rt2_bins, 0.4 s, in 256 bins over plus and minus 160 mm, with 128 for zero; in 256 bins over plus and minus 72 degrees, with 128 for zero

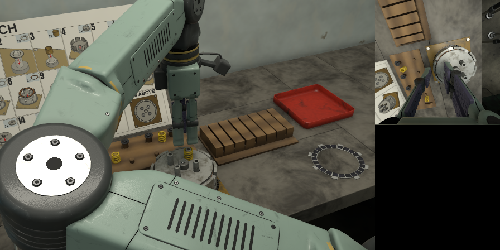R 679 2 121, 0 0 -100, -93 37 0, 28. Base. Camera 167 286 538, 71 -41 -57, -51 -86 -3

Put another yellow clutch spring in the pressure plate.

0 183 121 117 129 128 141 195 128 128 128
